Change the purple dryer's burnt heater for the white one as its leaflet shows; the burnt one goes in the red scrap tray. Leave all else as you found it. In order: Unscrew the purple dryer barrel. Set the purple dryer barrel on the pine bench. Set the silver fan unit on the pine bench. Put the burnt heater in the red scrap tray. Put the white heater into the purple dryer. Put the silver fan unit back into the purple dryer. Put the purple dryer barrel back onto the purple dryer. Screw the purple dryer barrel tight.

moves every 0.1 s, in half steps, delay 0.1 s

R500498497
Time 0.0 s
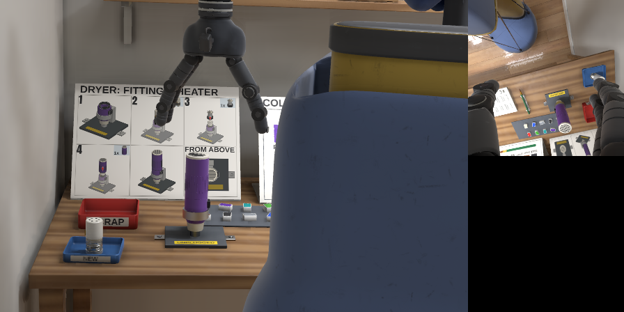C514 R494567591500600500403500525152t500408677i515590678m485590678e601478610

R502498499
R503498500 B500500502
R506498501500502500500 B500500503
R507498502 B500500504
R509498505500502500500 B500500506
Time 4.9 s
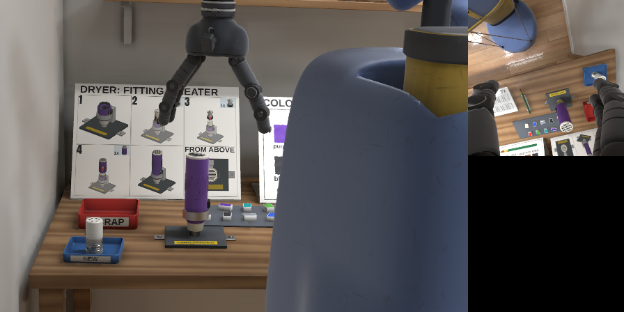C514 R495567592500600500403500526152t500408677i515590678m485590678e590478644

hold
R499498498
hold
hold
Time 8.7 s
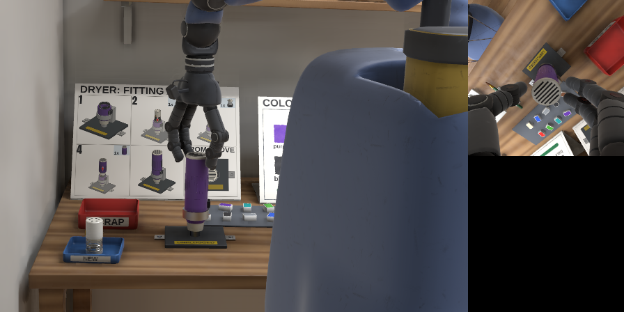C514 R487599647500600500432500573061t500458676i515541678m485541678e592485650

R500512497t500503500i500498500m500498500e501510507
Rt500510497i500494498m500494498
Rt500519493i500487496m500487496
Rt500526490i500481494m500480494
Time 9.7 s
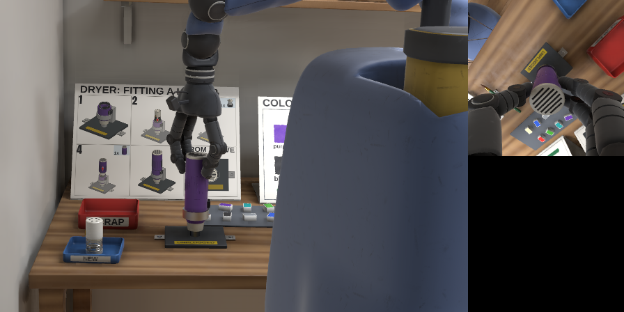C514 R487604647500600500431500572038t500469675i515529677m485530677e592488652

R499498496500426500500t500524492i500483495m500482495e497480487
R500498497500408500500
R500498497500400500500e495470478
R499498496500398500500t500523492i500484495m500483495
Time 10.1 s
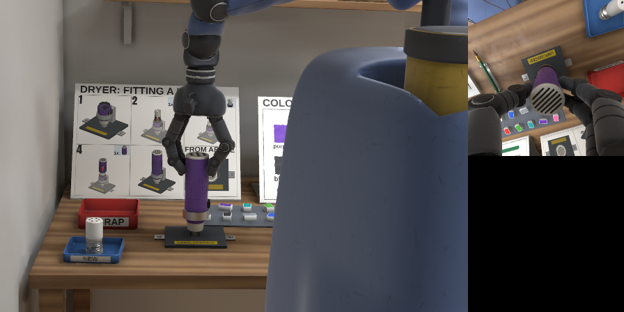C514 R487604647500600500405500532038t500469675i515529677m485530677e592483649

R499498496500398500500e493470475
R499498496500400500500t500522493i500485496
R497498497500400500500e489472473
R497498497500400500500
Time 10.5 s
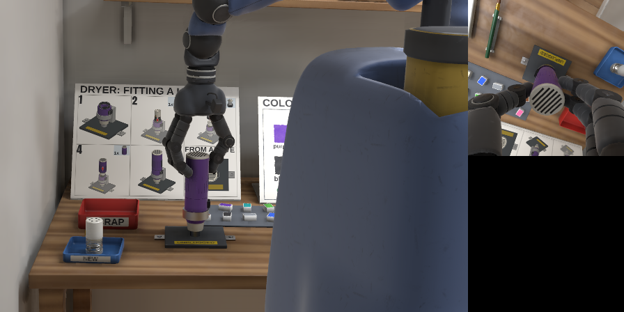C514 R487604647500600500413500451038t500469676i515529677m485530677e591476643

R499498496500400500500e487472472
R497498497500400500500
R497498497500400500500e486472470
R497498497500398500500
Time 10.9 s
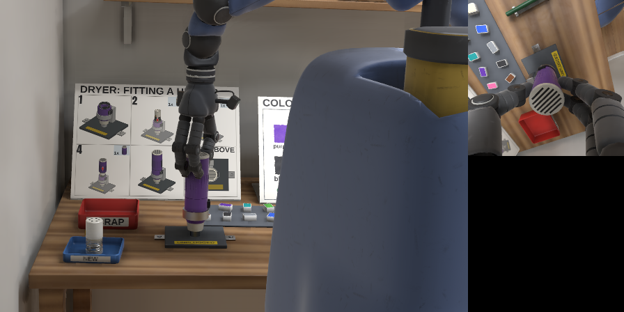C514 R487604647500600500470500405038t500468676i515529677m485530677e588470637

R497498497500396500500e483472467
R496498495500394500500t500522493i500486496m500485496
R498498494500396500500e482474465
R498498494500396500500
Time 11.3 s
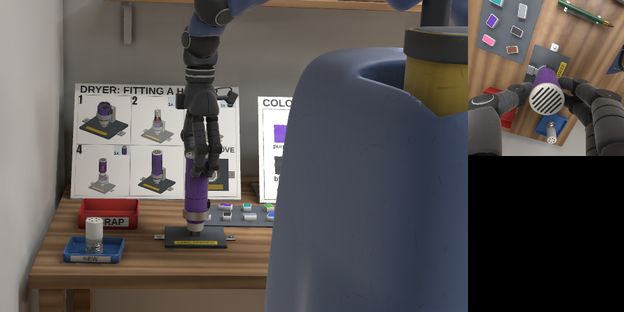C514 R487603648500600500545500411038t500468676i515529677m485530677e585463629

R498498494498396501500e480474462
R498498494498396501500
R498498494500396500500
R498498494500394500500e473480457
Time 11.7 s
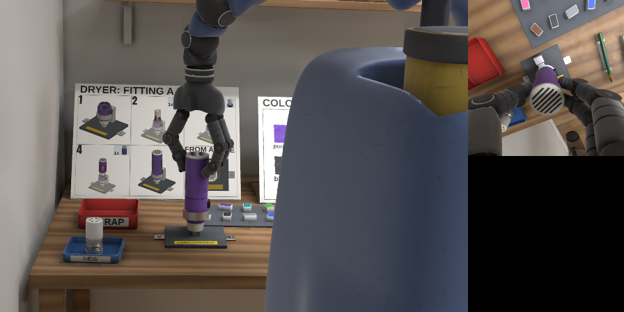C514 R487603648500600500595500468038t500468676i515529677m485530677e580457620

R498498494500396500500
R499498493500396500500e473482457
R499498493498396501500
R499500493498396501500t500520494i500486496e470484457
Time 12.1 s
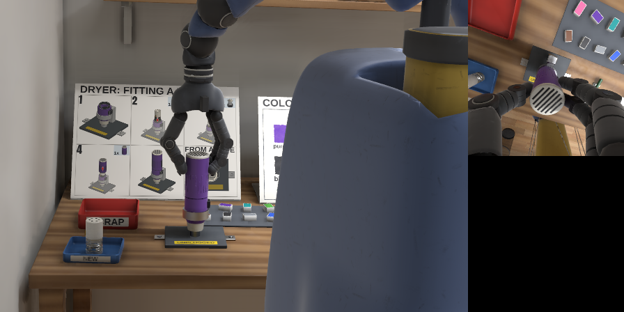C514 R486603647500600500590500544038t500469676i515529677m485530678e575452610

R501500494500394500500
R501500494500396500500t500519494
R501500494498402501500m500485496
R501500494498412501500t500511497i500492498m500491498e486498486
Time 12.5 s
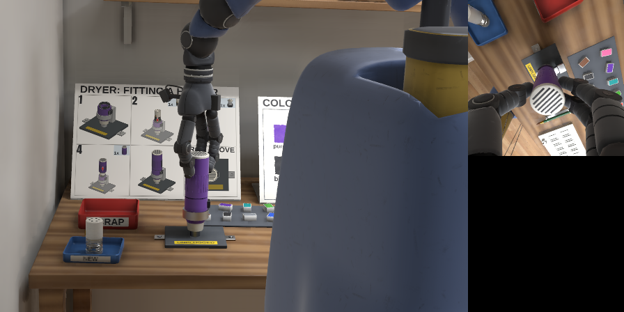C514 R486603647500600500542500591038t500469676i515529677m485531678e568448600

R501498494500428500500t500501500i500499500m500499500e504504512
R502500496500450500500t500498500i500501500m500501500e513510525
R500500497500476500500t500497500i500502500m500502500
R499500496500504500500t500496500i500503500m500503500e511510527
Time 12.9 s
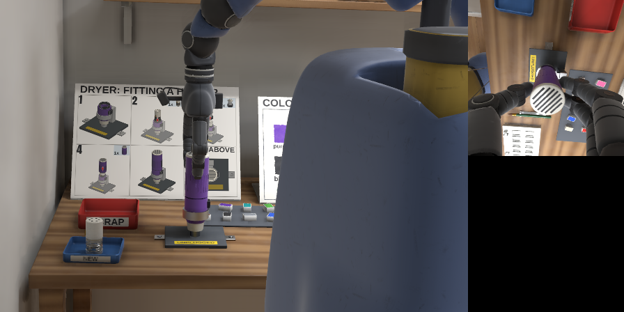C514 R486603647500600500488500599042t500467676i515531678m485532678e568448599

R499498496500528500500t500493500i500508500m500507500e528520557
R499498498500552500500t500493500i500510500m500508500e550536593
R500498500500578500500m500508500e562558620
R502498499500596500500i500503500m500503500
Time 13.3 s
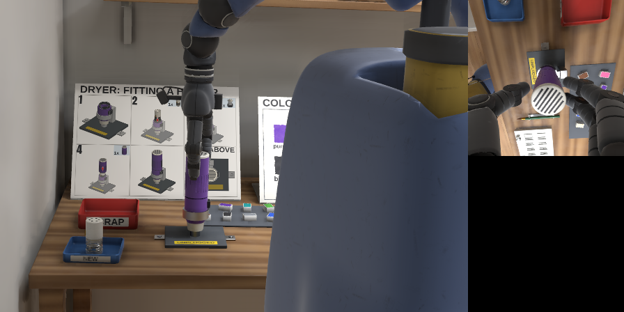C514 R486603646500600500514500599057t500460676i515539678m485539678e575451610

R500498497499602498500
R496498495500604497500m500499500
R496498495502604499500
R499498498502606499500t500499500
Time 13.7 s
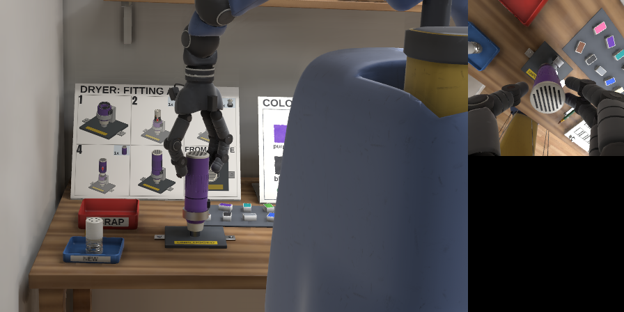C514 R486603646500600500579500561060t500459676i515541678m485541678e584460626

R500498500500606500500
R499500498500604500500e509536539
R499500498500602500500
R497498497500600497500
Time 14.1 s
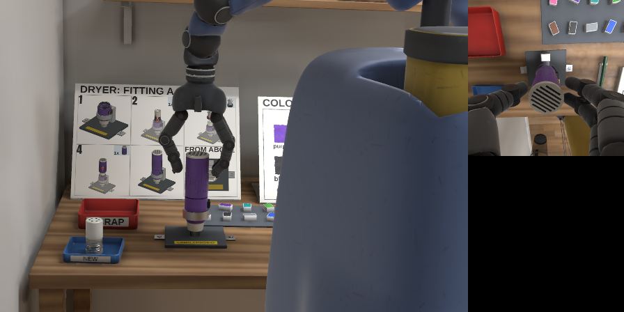C514 R487603647499600500599501487060t500458676i515541678m485541678e588468635

R499498498500600497500e504534530
R499498498500600500500
R499498498500600500500e507532528
R500498497500600500500
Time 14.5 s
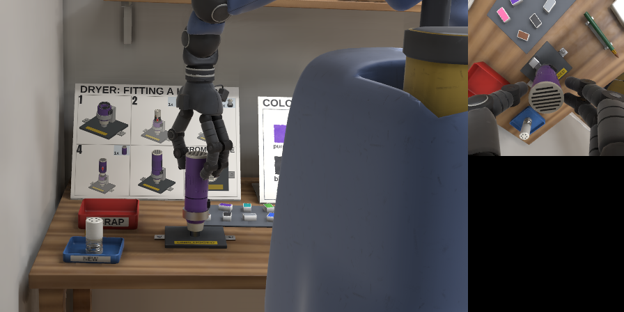C514 R487603647499600500564500423060t500458676i515541678m485541678e590475642

R499498496502600499500
R500500497500598497500e500534526
R499498498499594498500e499522514
R499498498500588500500e500514510
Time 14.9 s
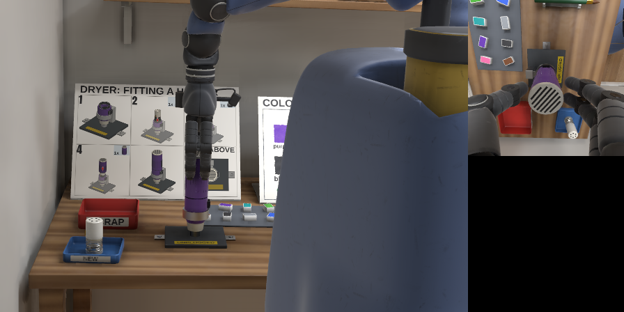C514 R487603647500600500504500400060t500458676i515541678m485541678e591481647

R499498496500588500500
R499498496500594500500e501528520
R500498497500598500500
R500498497499598498500
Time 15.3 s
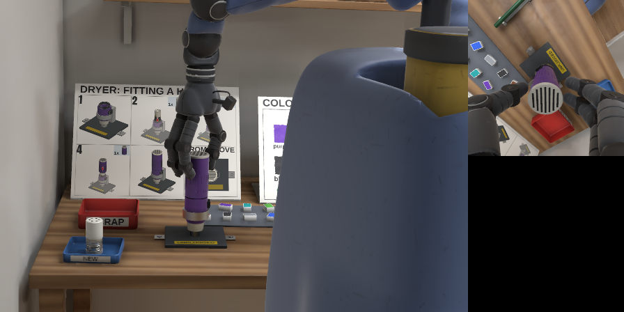C514 R487603647499600500440500420060t500458676i515541678m485541678e592485650

R500498497499588498500t500507500i500493500m500493500e498516510
R497500497502568499500t500511500i500489500m500488500e494486489
R498496494502544499500t500511500i500489500m500488500
R499498496500520500500t500505499i500496499m500496499
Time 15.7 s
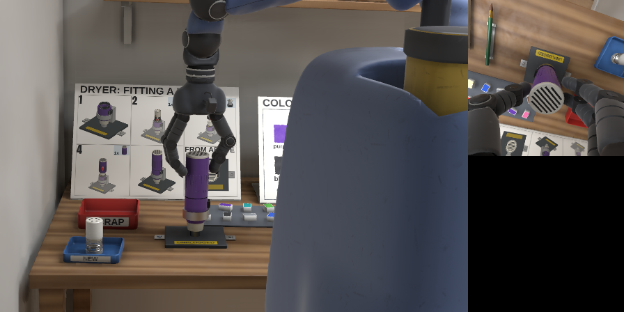C514 R487603647500600500404500471050t500463676i515536678m485536678e592488652

Rt500512497i500493498m500493498
R499498498500500500500t500522492i500486496m500485495
Rt500525491i500484495m500482494
R497498497t500526491i500481495m500479494
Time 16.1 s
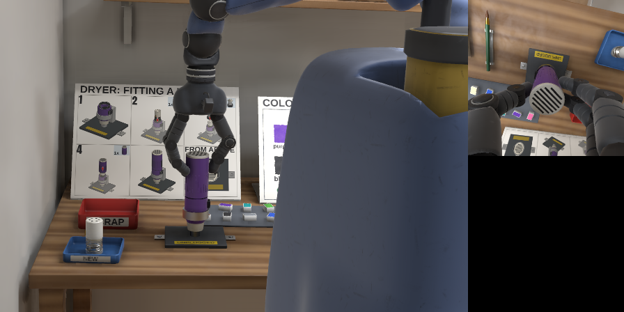C514 R487603647500600500402500481039t500468676i515529677m485531677e593488652

Rt500526491
R497496497500490500500e499494496
R499496498500472500500i500483495m500481495e499488493
R499496498500448500500
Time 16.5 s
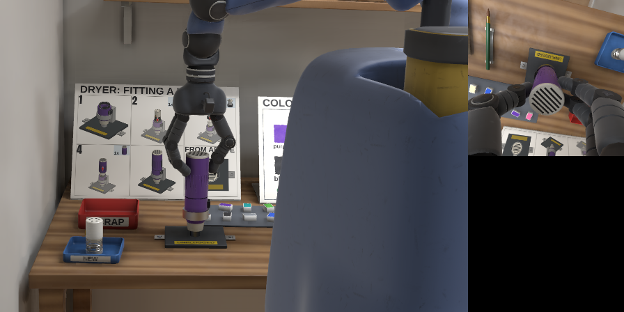C514 R487603647500600500403500475038t500468676i515528677m485530677e592487651

R499496498500422500500
R499496498500406500500t500525492i500484496m500482495e494472479
R497496497500400500500
R497496497501400502500t500523492e493470475
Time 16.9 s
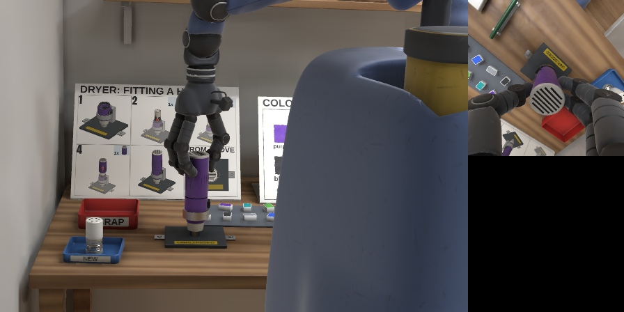C514 R487603647500600499427500432038t500468676i515529677m485530677e592482648

R497498497501400502500t500523492i500485495m500483495
R497498497501400502500t500522493i500486496m500484496
R497498497500400500500t500521493e487470472
R497498497500400500500i500487496
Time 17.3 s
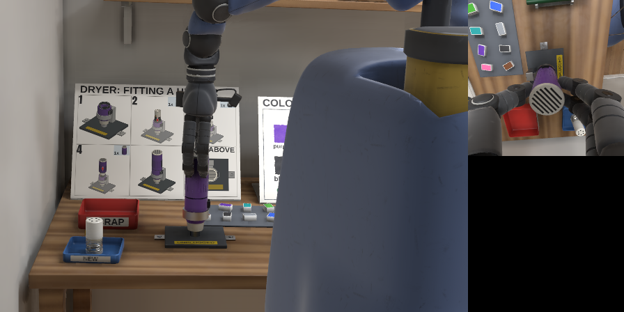C514 R487603647500600500502500400039t500468676i515528677m485530678e591476643

R497498497500398500500
R499498496501398502500m500485495e486470470
R499498496501400502500
R499498496501400502500t500520494m500485496
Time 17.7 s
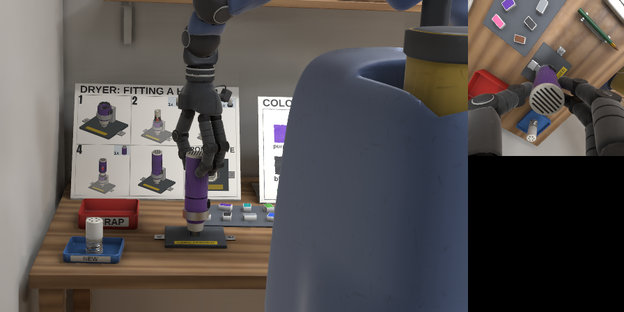C514 R487603648500600500570500429039t500468676i515528677m485530678e588469636

R499498496500398500500e482474465
R499498496500396500500
R498498494500394500500
R499498496500394500500e478474461
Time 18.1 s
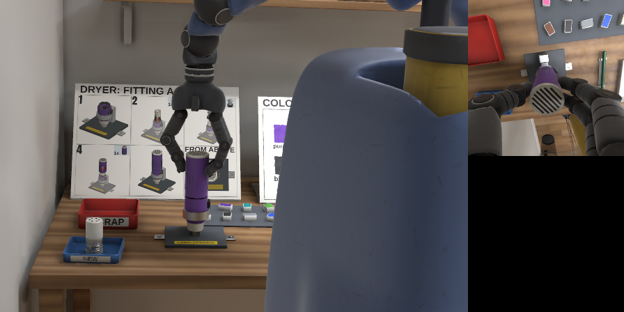C514 R486603647500600500600500497039t500468676i515528677m485530678e584462628

R499498496500394500500
R499498496501394502500
R499498496498394501500e477476459
R501498494500396500500
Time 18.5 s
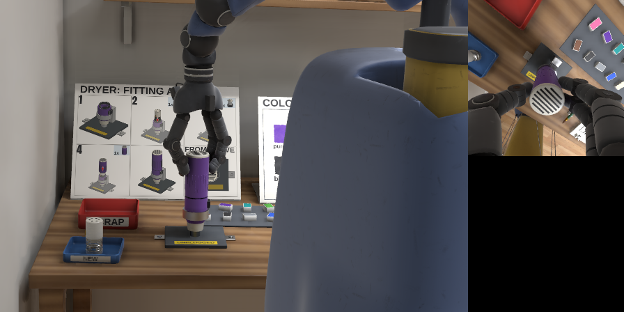C514 R486603647500600500572500569039t500468676i515529677m485530678e580456619

R501498494500398500500
R499498496500402500500t500516495i500489497m500488497
R500498497498420501500t500506499i500496499m500495499e494498492
R500498497498442501500t500499500i500501500m500501500e509510521
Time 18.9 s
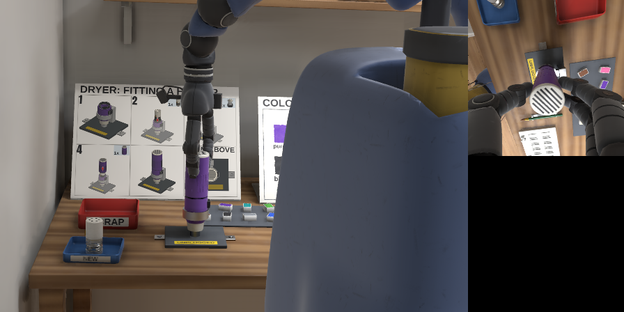C514 R486603647500600500514500599039t500468676i515529677m485531678e574451609

R500498497500468500500t500498500i500502500m500501500e511514527
R500498497500492500500t500497500i500503500m500503500
R499498496500516500500t500496500i500504500m500504500e511516530
R497498497500538500500t500492500i500509500m500509500e522530552
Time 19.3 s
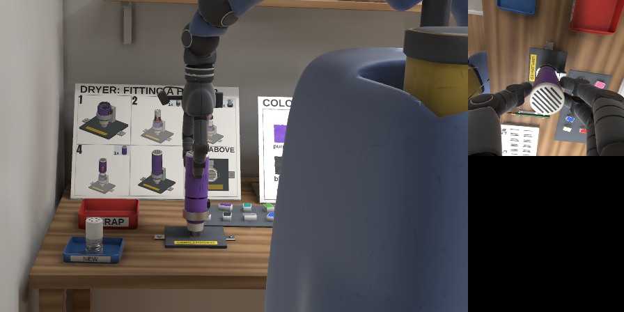C514 R487603647500600500489500599045t500465676i515532677m485533678e576452612

R500500500500564500500m500507500e530540568
R502500499500586500500i500506501m500504500
R499498498502598499500
R497496497502604499500
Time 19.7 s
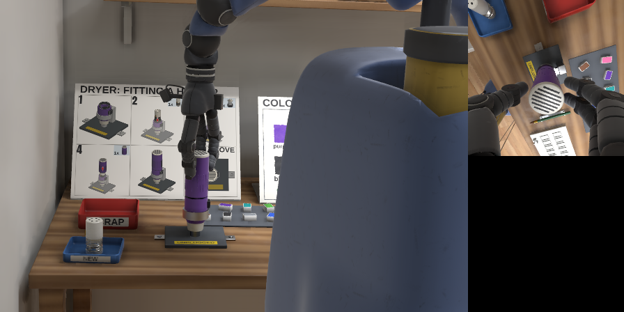C514 R487603647499600500540500592059t500458676i515540678m485540678e583458623

R497498497500604500500
R499498498500604500500e512536540
R499500498499604498500
R497498497499604498500
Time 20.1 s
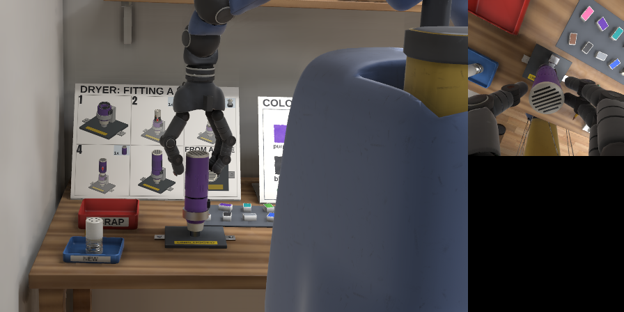C514 R487603647499600500589500546060t500458676i515541678m485540678e587465632

R497498497502604499500e507534533
R499498498502604499500
R500498497500602500500e507532531
R500500497499600498500
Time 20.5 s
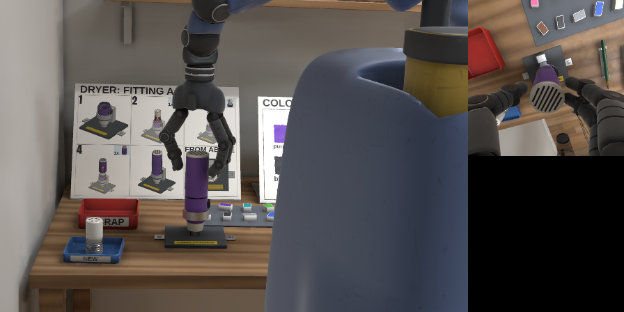C514 R486603647500600500592500461060t500458676i515541678m485540678e589472639

R499498498500598497500
R499498498502598499500
R499498498500596500500e505532525
R500498497500592500500e501520514
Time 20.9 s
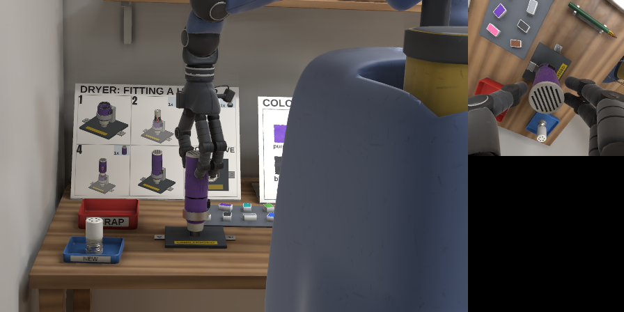C514 R487603647500600500542500409060t500458676i515541678m485540678e591479646

R500498497500590500500e498514510
R499498496500592500500
R500498497499596498500
R500500500499600498500e501532520
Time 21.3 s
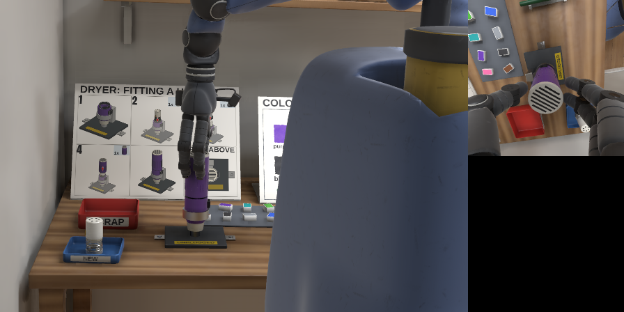C514 R487603647499600500484500401060t500458676i515541678m485540678e592483649

R499500498502600499500
R499496496502598499500
R501498494500592500500t500505500i500495500m500495500e500524516
R500500497500574500500t500512500i500488500m500488500e497494497
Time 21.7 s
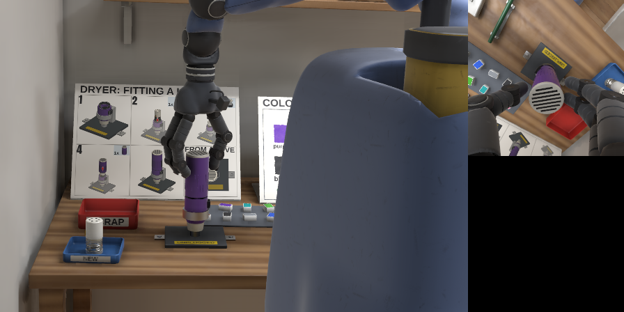C514 R487603647500600500416500446060t500458676i515541678m485540678e593490653

R499498496500552500500i500488500e497486490
R499496496500526500500t500504499i500496499m500497499
Rt500511497i500491498m500491498
Rt500520494i500486496m500485496
